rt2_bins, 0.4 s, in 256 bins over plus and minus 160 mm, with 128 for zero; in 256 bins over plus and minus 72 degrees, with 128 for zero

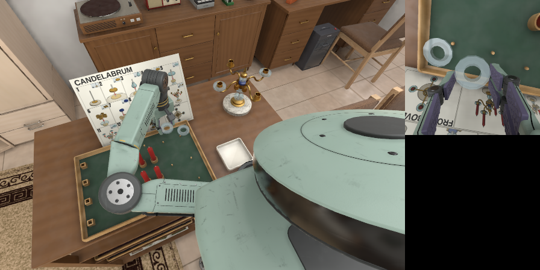R 638 178 70, 0 0 -100, -30 95 0, 54. Base. Camera 112 205 763, 52 -19 -83, -33 -94 2

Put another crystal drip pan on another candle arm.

0 128 128 149 128 128 128 150 128 128 128
